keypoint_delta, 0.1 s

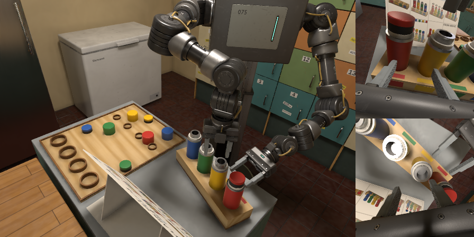R 152 561 611, 0 100 -1, 99 0 -14, 61. L 252 671 606, -82 38 -42, -46 0 89, 74. Base. Camera 1550, 2 57 82, 100 -3 0

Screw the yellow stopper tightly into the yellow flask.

R459498547504500480495499525 L486500529499499499499500499 B500500500
